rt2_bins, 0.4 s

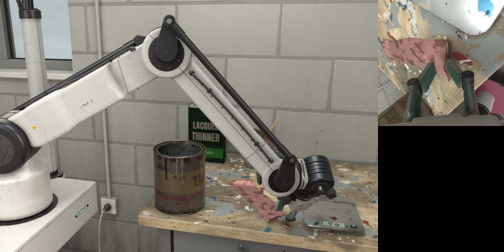R 696 329 932, -31 54 -78, 39 -68 -62, 21. Base. Camera 669 -726 1501, -24 93 -27, 97 25 0

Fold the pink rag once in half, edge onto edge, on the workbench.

0 131 122 144 87 105 130 212 128 128 128
